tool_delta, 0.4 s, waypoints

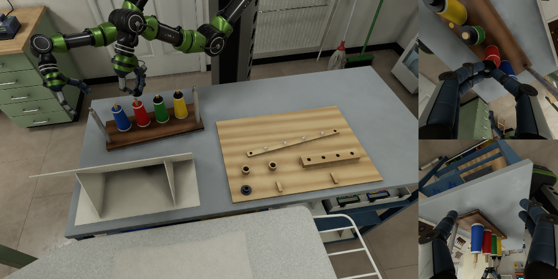R -569 719 759, 42 91 -6, 13 1 99, 110, tips 0 -65 146, 12 62 147, -12 63 147. L -296 615 702, 1 100 0, -54 1 -84, 12, tips 0 15 145, 12 -15 147, -12 -15 146. Base. Camera 813, -3 80 60, 100 4 0

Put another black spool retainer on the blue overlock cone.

R500500500500500500501t500500500i500500500m500500500 L464549501499502513488t500496498i500504499m500503499 B500500500
